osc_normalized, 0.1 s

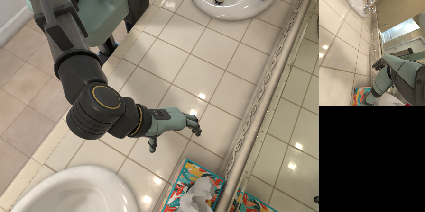R 316 640 147, 24 40 -89, -86 51 0, 96, tips 15 -12 123, 21 106 124, 4 106 125, -12 107 121. Camera 387 641 601, -27 -15 -95, -50 87 0

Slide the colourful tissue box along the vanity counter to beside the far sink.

[-0.015, -0.024, 0.036, 0.000, 0.000, 0.000, -1.00, 0.000, 0.000, 0.000, 0.000, 0.000, 0.000, 0.000, 0.000, 0.000, 0.000, 0.000, 0.000]
